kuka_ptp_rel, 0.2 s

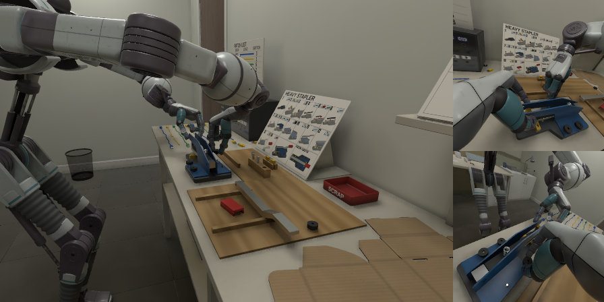R joints 108 37 -102 84 125 -80 -84, 646 -123 76, -17 -13 -98, -61 79 0, 9, tips 22 37 153, 23 78 155, 9 56 79. L joints 84 54 -92 134 8 -53 128, 560 -3 103, 11 -69 -71, -99 -16 0, 17, tips 21 -32 153, 23 -84 154, 9 -55 93. Torso joints 468. Camera 534 -1143 385, 14 95 -30, 99 -14 0

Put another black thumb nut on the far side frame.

R: PTP_REL {A1 0.35, A2 -0.20, A3 -0.90, A4 -0.12, A5 0.31, A6 0.66, A7 -0.42}
R: GRIP(0.0)
L: PTP_REL {A1 0.30, A2 0.10, A3 0.12, A4 0.21, A5 0.23, A6 -0.11, A7 -0.09}
L: GRIP(17.5)
SET_torso({t1 -1.9})
